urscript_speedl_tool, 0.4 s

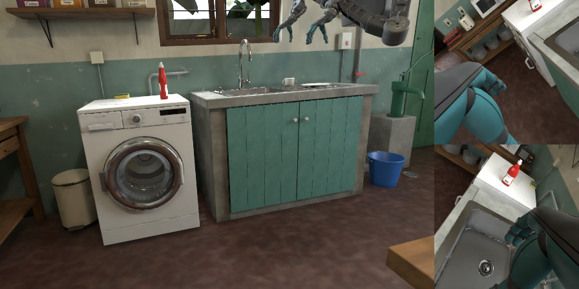R 447 -150 1862, 0 100 0, -100 0 -9, 75, tips 15 2 124, 21 92 125, 4 91 125, -12 92 122. L 554 -109 1546, 0 100 0, 97 0 26, 96, tips 15 12 123, 21 -106 124, 4 -106 125, -13 -107 122. Base. Camera 1023, -2 28 96, 100 5 0

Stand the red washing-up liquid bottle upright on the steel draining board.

speedl(in_tool([0.000, 0.000, 0.000, 0.00, 0.00, 0.00]), a=5) # right
rq_move(56) # right
set_thumb([0.000, 0.000, 0.000]) # right
set_index([0.000, 0.000, 0.000]) # right
set_middle([0.000, 0.000, 0.000]) # right
set_ring([0.000, 0.000, 0.000]) # right
speedl(in_tool([0.000, 0.000, 0.000, 0.00, 0.00, 0.00]), a=5) # left
rq_move(0) # left
set_thumb([0.000, 0.000, 0.000]) # left
set_index([0.000, 0.000, 0.000]) # left
set_middle([0.000, 0.000, 0.000]) # left
set_ring([0.000, 0.000, 0.000]) # left
set_base([0.031, 0.000, 0.000])
